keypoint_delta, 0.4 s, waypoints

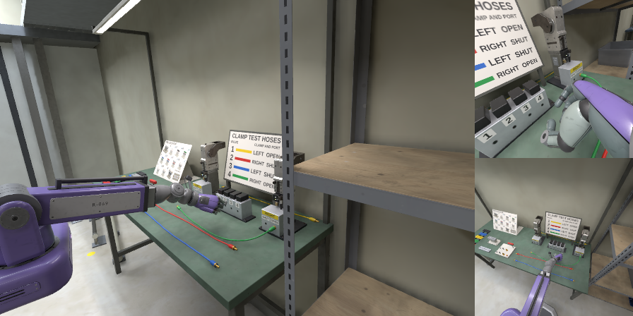R -120 483 1074, 26 65 72, 94 0 -33, 11, tips 17 26 104, 17 69 105, 6 36 87, -9 31 78, -18 32 70. Base. Camera 586, -1 24 97, 100 6 0

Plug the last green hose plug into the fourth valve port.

R415499613423528466417527495t500500500i500500500m500500500r500499499l500501501 B500500500
